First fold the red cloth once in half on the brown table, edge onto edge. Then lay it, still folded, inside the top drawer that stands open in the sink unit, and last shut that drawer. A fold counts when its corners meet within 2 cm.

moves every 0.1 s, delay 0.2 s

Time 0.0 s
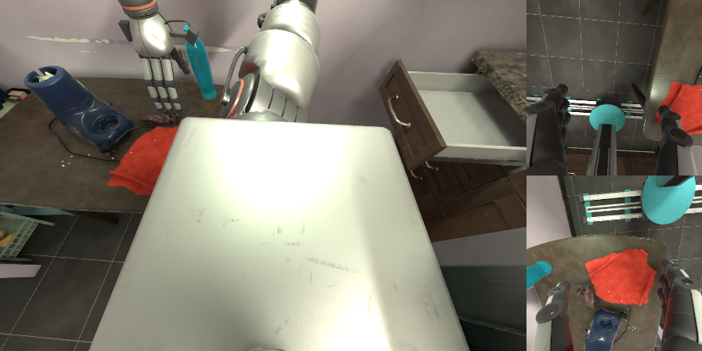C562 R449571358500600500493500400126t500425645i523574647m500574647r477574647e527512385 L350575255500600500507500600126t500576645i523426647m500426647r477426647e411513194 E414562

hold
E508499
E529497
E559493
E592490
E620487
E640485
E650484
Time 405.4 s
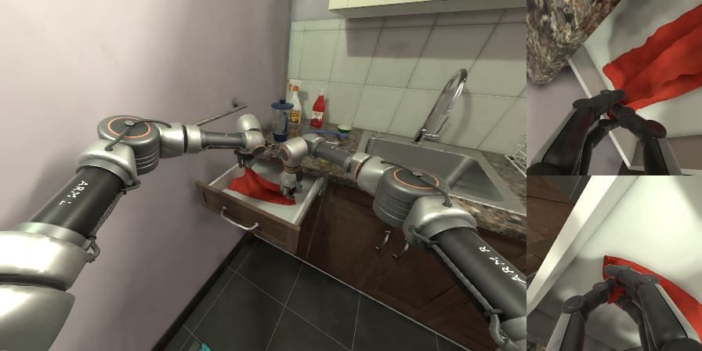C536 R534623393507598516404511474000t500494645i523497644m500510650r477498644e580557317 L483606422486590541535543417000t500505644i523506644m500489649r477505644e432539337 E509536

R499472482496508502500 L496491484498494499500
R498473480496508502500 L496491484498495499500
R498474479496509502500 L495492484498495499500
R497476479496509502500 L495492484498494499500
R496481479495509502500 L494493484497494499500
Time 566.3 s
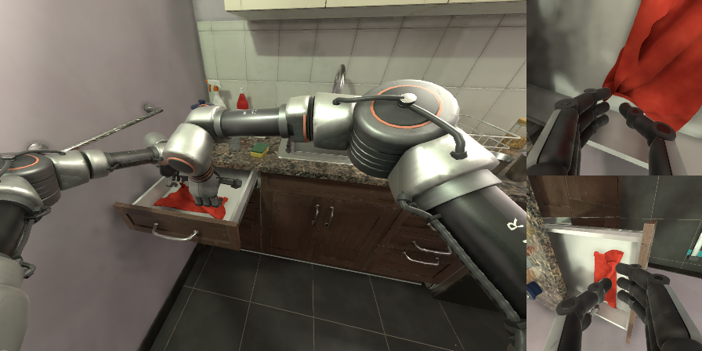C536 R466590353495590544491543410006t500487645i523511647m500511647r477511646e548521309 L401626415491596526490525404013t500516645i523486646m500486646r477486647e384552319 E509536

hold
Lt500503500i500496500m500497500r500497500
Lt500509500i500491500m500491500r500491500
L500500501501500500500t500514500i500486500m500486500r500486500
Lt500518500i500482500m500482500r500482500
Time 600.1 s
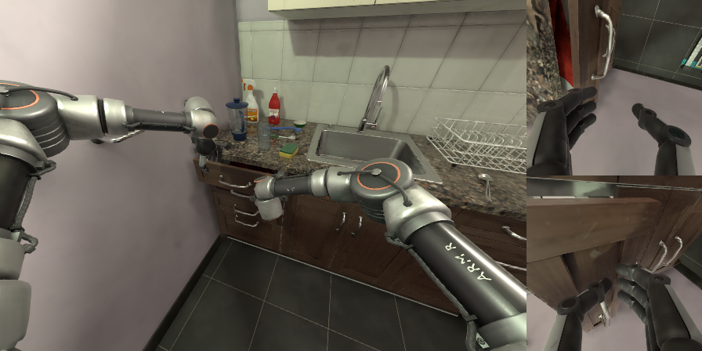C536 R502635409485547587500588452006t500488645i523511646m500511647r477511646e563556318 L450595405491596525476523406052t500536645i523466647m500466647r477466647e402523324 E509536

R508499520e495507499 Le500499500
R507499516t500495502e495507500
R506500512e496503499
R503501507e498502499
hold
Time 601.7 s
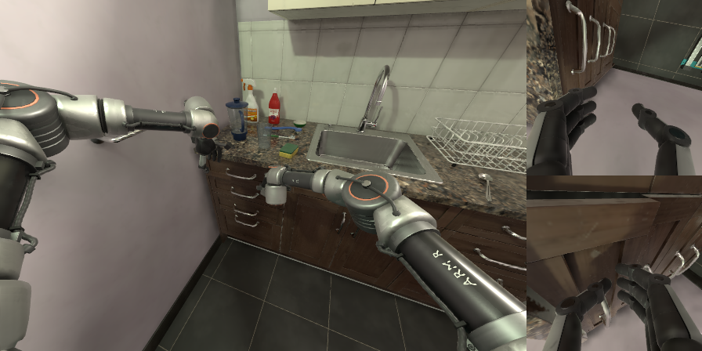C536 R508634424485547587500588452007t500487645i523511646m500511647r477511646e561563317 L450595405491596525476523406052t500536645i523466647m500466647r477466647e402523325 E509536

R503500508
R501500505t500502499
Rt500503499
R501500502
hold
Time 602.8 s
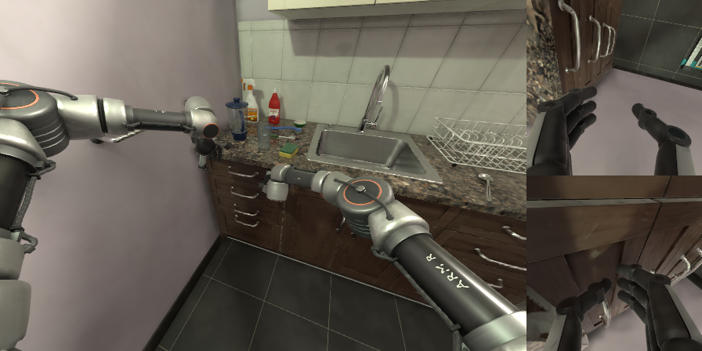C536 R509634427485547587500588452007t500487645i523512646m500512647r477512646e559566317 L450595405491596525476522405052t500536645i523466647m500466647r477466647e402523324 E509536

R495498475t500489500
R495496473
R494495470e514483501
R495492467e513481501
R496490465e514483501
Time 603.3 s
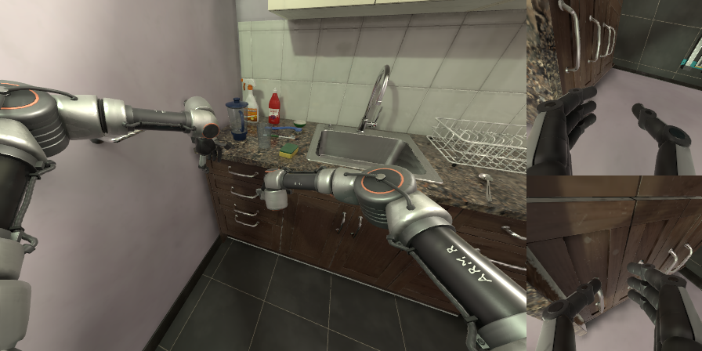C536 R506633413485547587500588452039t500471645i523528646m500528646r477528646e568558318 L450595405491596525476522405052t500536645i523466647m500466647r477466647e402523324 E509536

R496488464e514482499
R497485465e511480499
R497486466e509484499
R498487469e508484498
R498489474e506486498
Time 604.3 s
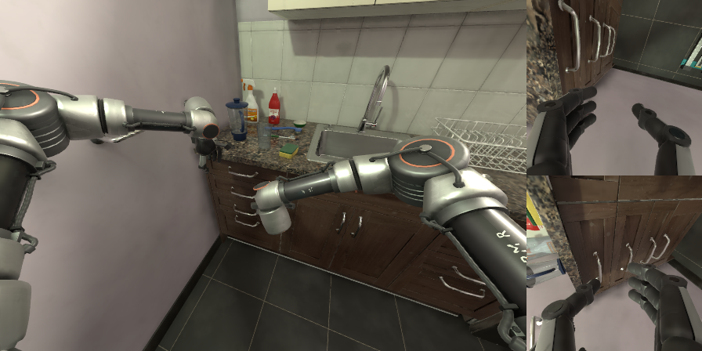C536 R504622384485547587500588452040t500471645i523528646m500528646r477528646e577543317 L450595405491596525476522406052t500536645i523466647m500466647r477466647e402523325 E509536

hold
hold
hold
hold
hold
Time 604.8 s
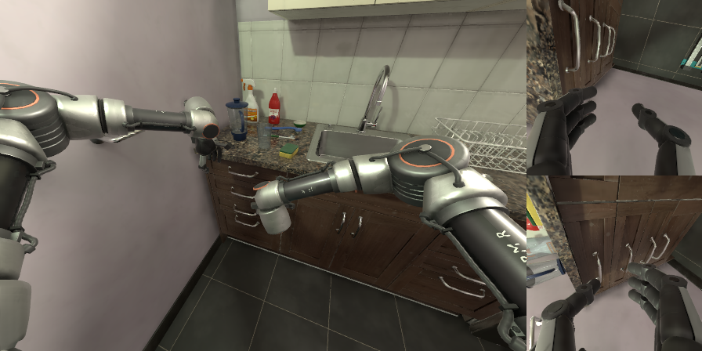C536 R504622384485547587500588452040t500471645i523528646m500528646r477528646e577543317 L450595405491596525476522406052t500536645i523466647m500466647r477466647e402523324 E509536

hold
hold
hold
hold
hold
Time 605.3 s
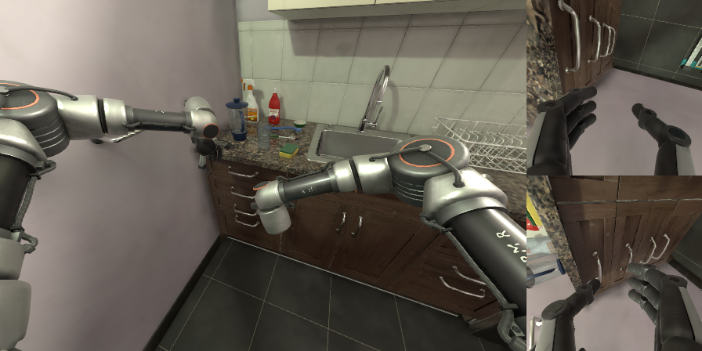C536 R504622384485547587500588452040t500471645i523528646m500528646r477528646e577543317 L450595405491596525476522406052t500536645i523466647m500466647r477466647e402523324 E509536

done
